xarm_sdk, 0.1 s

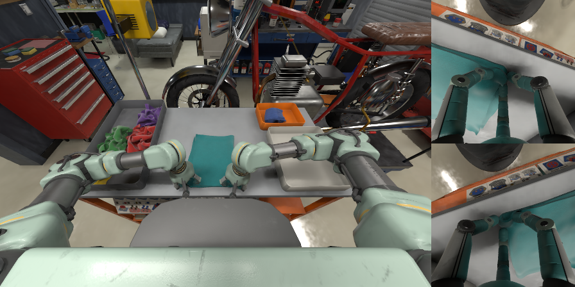R 346 -74 898, 8 8 -99, 73 67 11, 26, tips 0 -17 147, 23 13 147, -16 10 147. L 354 118 897, 8 -8 -99, -74 66 -11, 24, tips 0 16 147, 24 -14 146, -14 -8 147. Base. Head 0 52. Camera 100 0 1488, 61 0 -79, 0 -100 0
right.set_servo_cartesian([346.1, -74.0, 897.8, 173.6, -0.4, 132.6])
right.set_gripper_position(155)
right.move_thumb(0.0, -17.1, 146.7)
right.move_index(23.5, 13.4, 146.6)
right.move_middle(-16.1, 9.7, 147.0)
left.set_servo_cartesian([354.1, 117.9, 897.4, -173.7, -0.3, -131.5])
left.set_gripper_position(141)
left.move_thumb(0.0, 16.1, 146.5)
left.move_index(23.7, -13.6, 146.1)
left.move_middle(-13.8, -7.9, 146.7)
base.move(0.0, 0.0, 0.0)
head.move(0.0, 52.0)

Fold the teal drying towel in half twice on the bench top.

right.set_servo_cartesian([345.8, -75.1, 895.5, 173.9, -0.2, 132.5])
right.set_gripper_position(50)
right.move_thumb(0.0, -12.1, 146.7)
right.move_index(23.0, 12.6, 146.8)
right.move_middle(-11.0, 6.7, 147.0)
left.set_servo_cartesian([353.9, 118.8, 894.7, -174.0, -0.1, -131.5])
left.set_gripper_position(107)
left.move_thumb(0.0, 11.1, 146.5)
left.move_index(23.9, -13.5, 146.6)
left.move_middle(-9.8, -4.9, 146.7)
head.move(-0.1, 52.0)
